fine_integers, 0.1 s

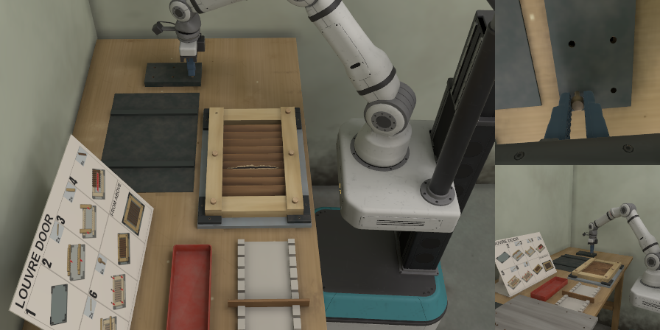R 613 -226 36, 0 -1 -100, 5 -100 1, 13. Base. Camera 374 1135 1175, 3 -66 -75, -100 -5 0
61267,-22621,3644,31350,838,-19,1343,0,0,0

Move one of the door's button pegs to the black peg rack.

61281,-22621,3018,31348,840,-7,42,19,-4,4
